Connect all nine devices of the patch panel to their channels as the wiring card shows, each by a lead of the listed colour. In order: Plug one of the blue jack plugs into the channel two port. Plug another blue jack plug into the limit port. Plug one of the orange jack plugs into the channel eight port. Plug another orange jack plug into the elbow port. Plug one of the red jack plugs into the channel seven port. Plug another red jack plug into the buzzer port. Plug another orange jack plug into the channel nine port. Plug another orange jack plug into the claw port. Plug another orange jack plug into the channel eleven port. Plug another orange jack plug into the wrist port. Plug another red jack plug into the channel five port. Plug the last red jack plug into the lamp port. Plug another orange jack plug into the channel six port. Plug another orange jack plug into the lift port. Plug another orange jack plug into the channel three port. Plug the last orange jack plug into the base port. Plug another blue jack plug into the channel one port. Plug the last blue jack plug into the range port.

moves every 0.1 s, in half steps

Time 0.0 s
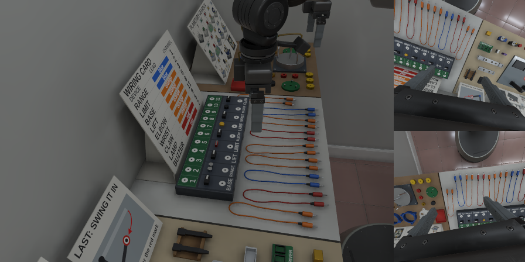C539 R591610499500600500491500400110e637529540 L530603392500600500491500400110e586533360

hold
B505500495
B518500484
B534499471
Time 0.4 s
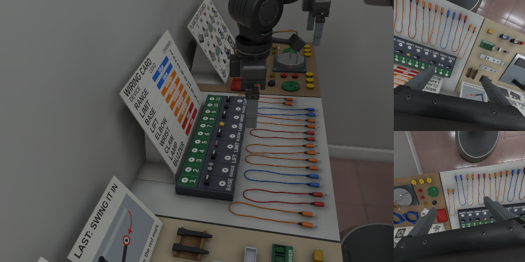C539 R590609502499600501488500401110e636529541 L526602397499600500488500401110e582533362

B544499462
R488508506 L487508508 B545499462
B538499468
B523499479
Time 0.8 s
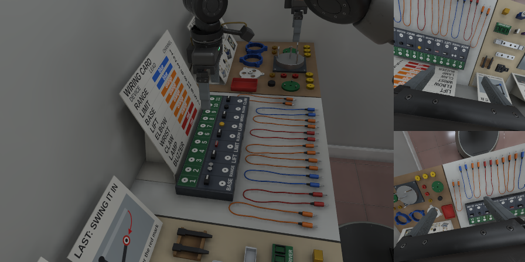C539 R580611515501600500478500402110e633529548 L505604417501600500478500402110e560533376

R513492495
L518490488
hold
hold
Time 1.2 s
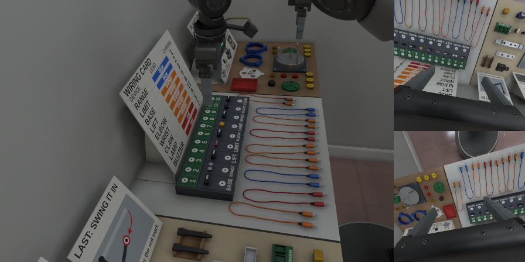C539 R583609514499600500477500403110e633529549 L508601416499600500477500403110e558532378

hold
hold
hold
hold
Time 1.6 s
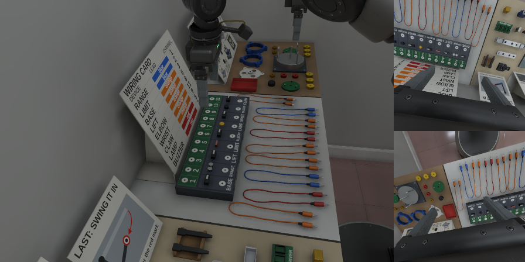C539 R581610515500600500477500403110e633529549 L506603417500600500477500403110e558533378

hold
hold
L502508487502508501490
L512510472502516504500
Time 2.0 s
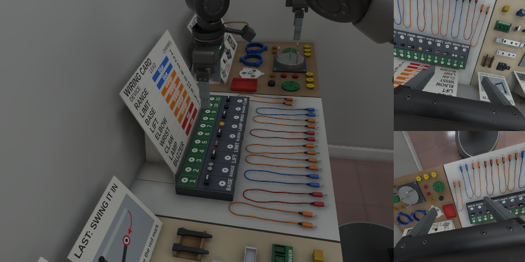C539 R581610515500600500477500403110e633529549 L507604415499600500474500403110e558532375

L524510453503524507500
L530514440504532508500
L532516434504534508500
L531518439504536508500
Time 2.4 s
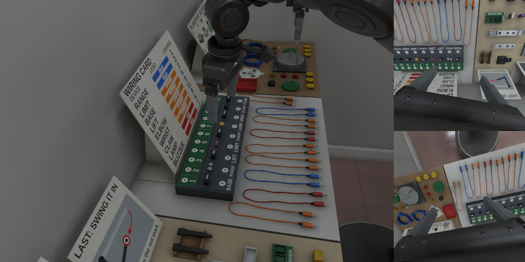C539 R582610514500600500477500403110e633529549 L513607403493600504453500412100e556529354

L530520440504536508500e510494399
L532520437507536507500e515498400
L533518435507536507500
L535518434507536507500
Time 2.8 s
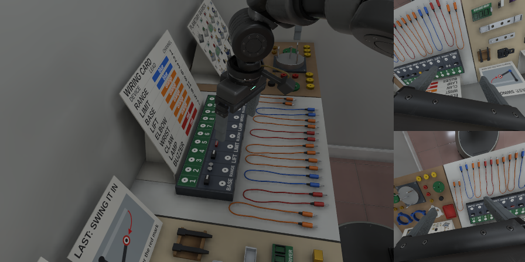C539 R582610515500600500477500403110e633529549 L520611390489599510431500428100e559529332

L533518435507536505500
L534518438507536505500
L533518440508536506500
L534518438509536504500
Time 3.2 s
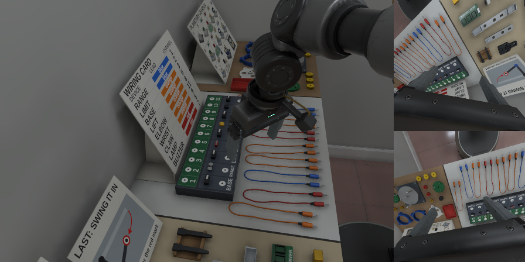C539 R582610515500600500477500403110e633529549 L527615377488597519414500449100e564533312

L535520437509536504500e529546408
L535520437508534503500e529552410
L534520438508536503500
L534518438509536501500
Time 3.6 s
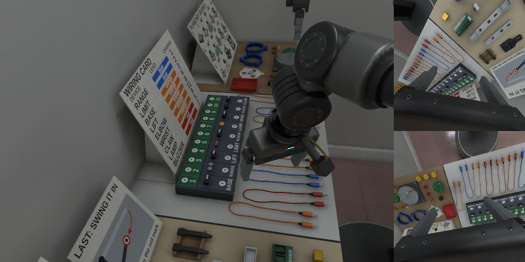C539 R582610515500600500477500403110e633529549 L535619364492596528404500473100e571544293

L537518438509536501500
L537518438510536500500e544566428
L538520436510536500500
L538520436510536500500
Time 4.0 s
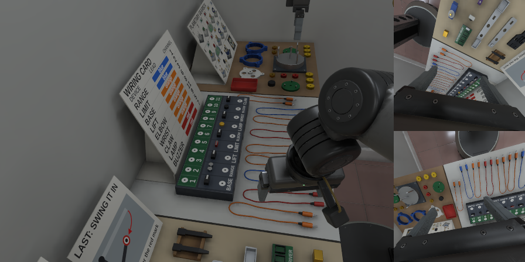C539 R582610515500600500477500403110e633529549 L543623350500593537400500499100e581557278

L534516441508534499500
L531516446508532499500
L524512459506524499500
L519510469503518500500
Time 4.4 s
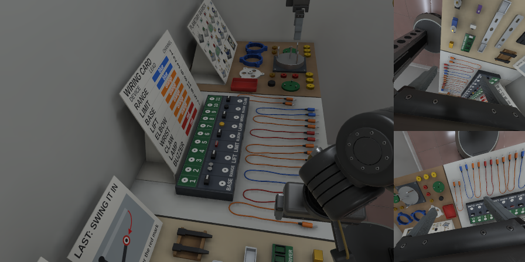C539 R582610515500600500477500403110e633529549 L549626340508591541402500520100e589566270

L512504484
hold
L500500500500500500500
hold
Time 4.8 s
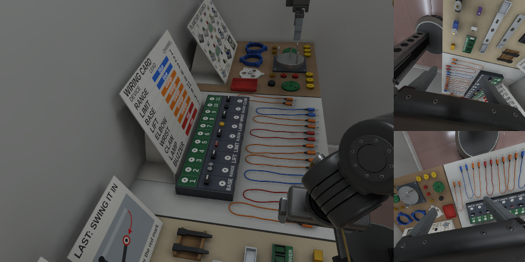C539 R582610515500600500477500403110e633529549 L550626339509591541403500522100e590567269

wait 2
R502500501
R503498507
R507498515
R511496523499498502500e523498509
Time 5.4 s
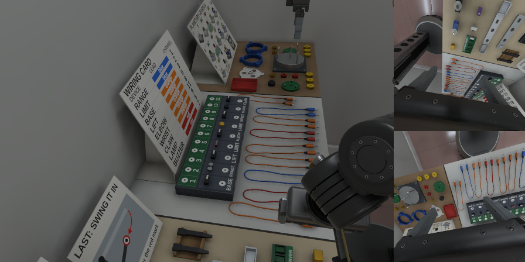C539 R582610516500600500477500403110e634529550 L550627339509591541403500522100e590567269

R514496529e532498510
R517496534499498504500e538500512
R521496539499498504500e546504515
R528496544499496504500e552506517
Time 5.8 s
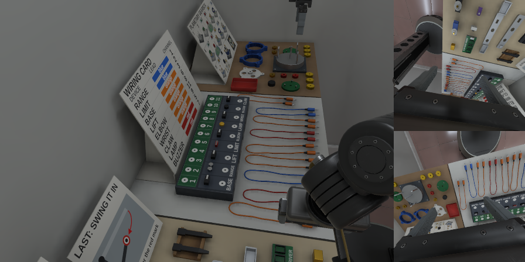C539 R586609523498600499479499402110e642529553 L550627339509591541403500522100e590567269

R531500546498496503500e558510519
R535502547495494504500e562514520
R540506548494492505500e567522523
R542512544494490505500e569528524
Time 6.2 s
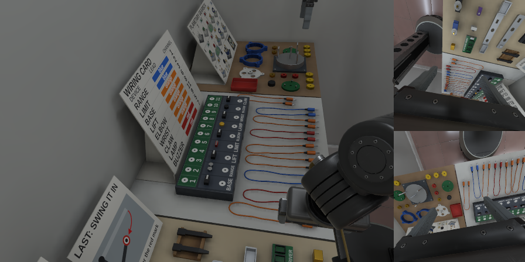C539 R593609533494600495484495402110e655533557 L550626339509591541403500522100e590567269

R544520541491490506500e569534524
R543526536488486506500e569542524
R542532527487482508500e564550523
R539540518486480510500e561560524
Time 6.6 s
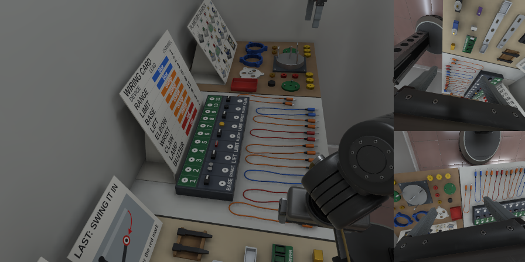C539 R602615541490599486494485401110e670542563 L550627339509591541403500522100e590567269

R534546507483476510500e554568524
R528550495482472512500e547576524
R522554483481468513500e535582523
R514558470481462516500e524588522
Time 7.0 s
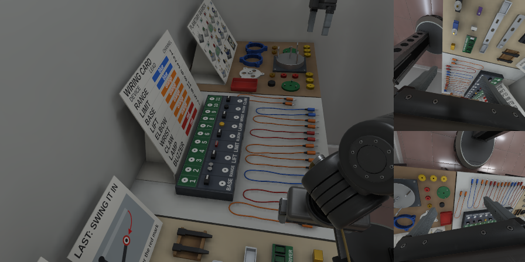C539 R608625540486594470516472405110e680558568 L550626339509591541403500522100e590567269

R505558462480458518500e511588520
R496556450482454519500e496586519
R490554439482450522500e480590518
R484550430483446524500e465588515
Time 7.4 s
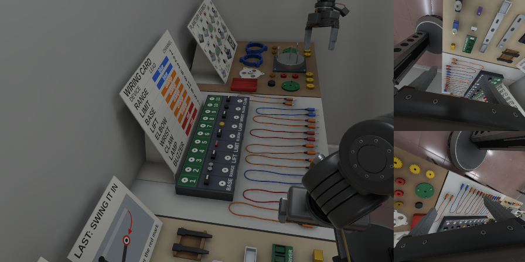C539 R608638530486587452550465421110e680577572 L550626339509591541403500522100e590567269

R478542423484442526500e450580511
R478536421485440524500e438568508
R477530418489438526500e429558504
R477524418489436529500e420544502
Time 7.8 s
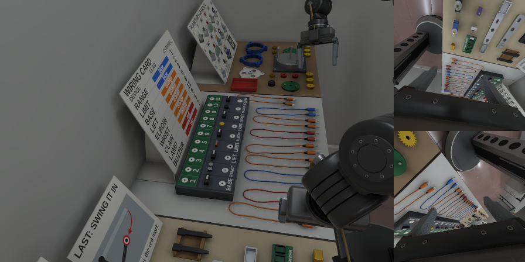C539 R603646513495579439585471456110e667592573 L550627339509591541403500522100e590567269

R482518421490436527500e416534497
R486512426495434528500e409520494
R490512434498434528500e406510490
R493508444499436526500e410492488
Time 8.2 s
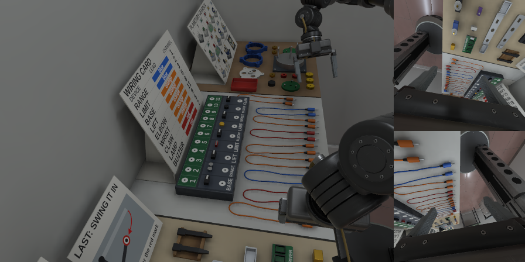C539 R600649497510576436599489502110e648597572 L550627339509591541403500522100e590567269

R496506450501438523500e408478484
R501506461504440522500e415472481
R501504471505440521500e419466477
R503504482507444517500e424454476
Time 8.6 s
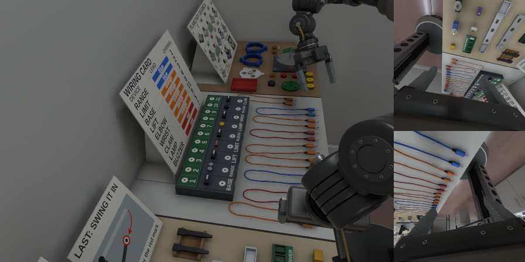C539 R600650489525580445589505546110e629592568 L550626339509591541403500522100e590567269

R503502492508448516500e433450477
R503502502510450514500e441448476
R501500508511454513500e446446472
R501498513510458510500e453446469
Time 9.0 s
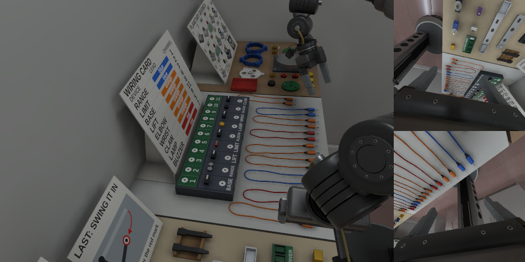C539 R600651489533586462565509576110e617581562 L550626339509591541403500522100e590567269

R503496517511462508500e462448473
R502496521511466505500e468448472
R501494520509472504500e476452475
R501494520509476504500e481456479
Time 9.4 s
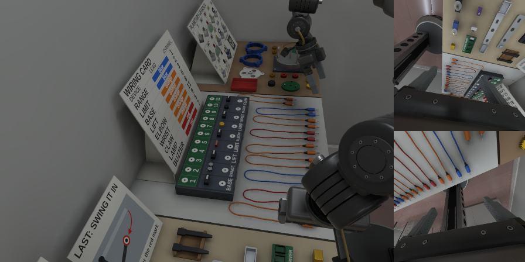C539 R601650493537590477543505590110e610570557 L550627339509591541403500522100e590567269

R501496520509480504500e483462478
R500496517508484503500e487470481
R500496514506488502500e490482486
R499496509504490501500e491484489
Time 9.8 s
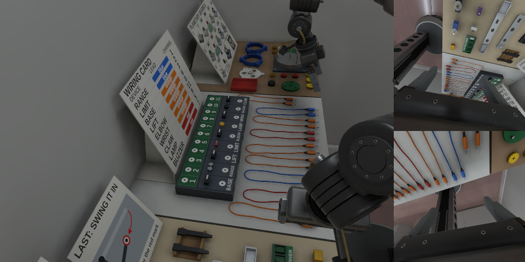C539 R601649496537592487532501595110e607564554 L550627339509591541403500522100e590567269

R501498506
R500498503
hold
hold
hold
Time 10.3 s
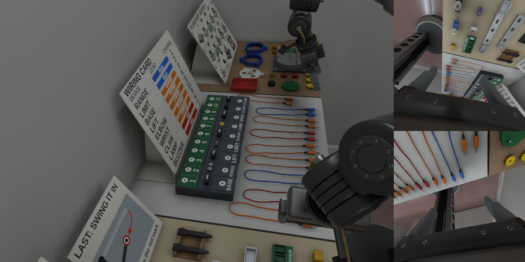C539 R601649497537592488530500596110e607562553 L550626339509591541403500522100e590567269

R501524496500494500460e484504488
R501550491500488500460
R501572488500484500460
R501582488500482500460
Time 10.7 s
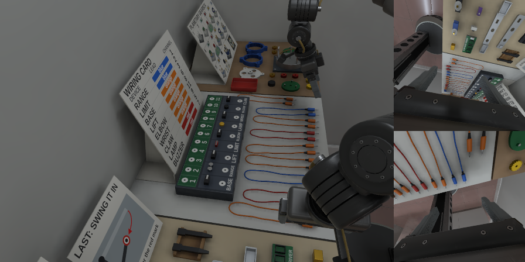C539 R601658495538592491522500597093e601567550 L550626339509591541403500522100e590567269

R503572490500484500460
R501552491499488502460
R501526496500494503460
R501510498500498503472
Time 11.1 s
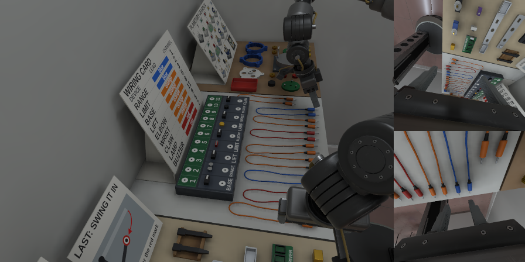C539 R601669494539592495514500599035e596576546 L550627339509591541403500522100e590567269

hold
R502500501500500500500
hold
hold
R497506500499500494500
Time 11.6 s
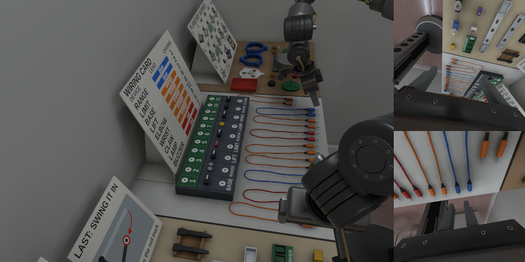C539 R601669494539592495513500599022e596576546 L550627339509591541403500522100e590567269

R497514500498502486500
R496522502496504478500
R495526504497504473500e475524480
R493528503495504472500e471526475
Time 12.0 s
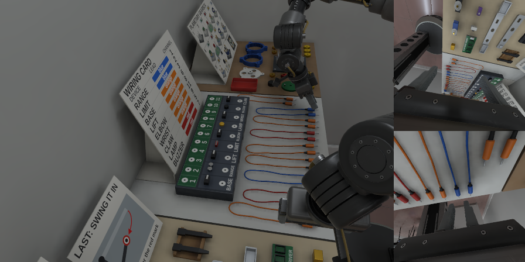C539 R600674494551585492516500599022e592580543 L550627339509591541403500522100e590567269

R494528501495504472500
R494524501495504477500
R496524502496504482500
R499524502498502489500
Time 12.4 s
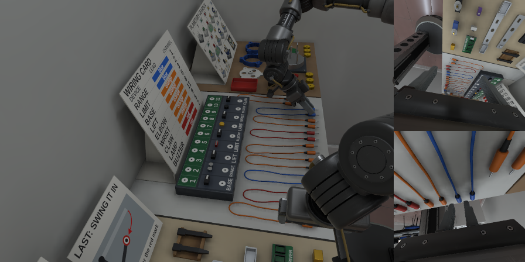C539 R599679494565575487519501598022e587587538 L550627339509591541403500522100e590567269

R500526503
R500516500
R500506500
hold
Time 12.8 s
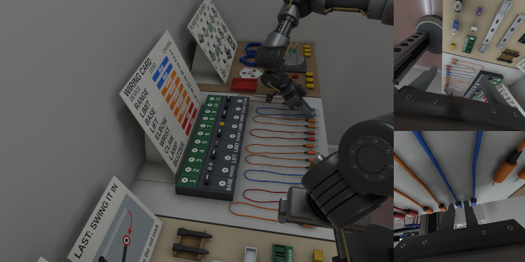C539 R599683495567573487519500598022e586590536 L550627339509591541403500522100e590567269

hold
R500500500500500500478
hold
hold
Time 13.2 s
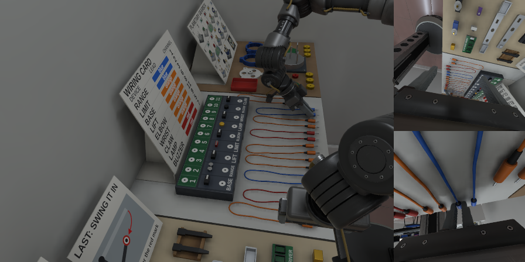C539 R599683495567573487519500598011e586590536 L550627339509591541403500522100e590567269

hold
R500496500
R497476500503498507500
R492456497503498517500
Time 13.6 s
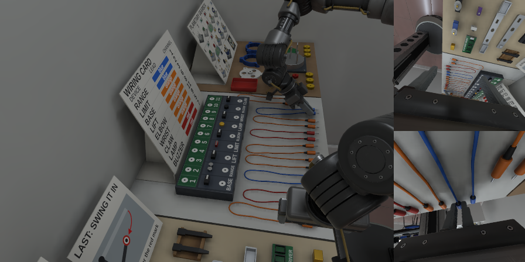C539 R598679495564576488518500598011e586588537 L550627339509591541403500522100e590567269

R476444485504496525500
R458446473506496529500
R435456454507496532500
R418470439506494533500
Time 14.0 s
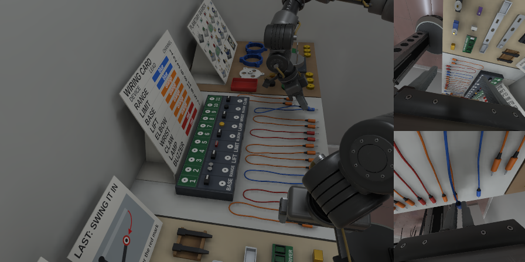C539 R588669487546588493515500599011e587577537 L550626339509591541403500522100e590567269

R410476434505494535500e467462447
R407476431503494537500e467462442
R408476432503496537500e470466439
R408476432503496537500
